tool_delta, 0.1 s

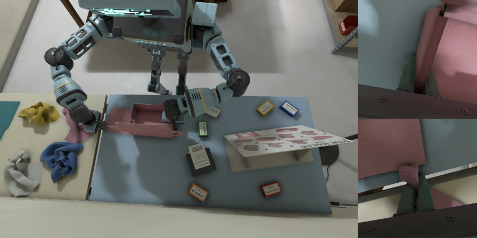R -496 963 305, -1 100 0, -10 0 -99, 5. L -78 957 314, -1 100 -1, -100 -1 10, 9. Base. Camera 980, -6 94 34, 100 6 0

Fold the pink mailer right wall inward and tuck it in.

R495500502500500500495 L499495515501498500498
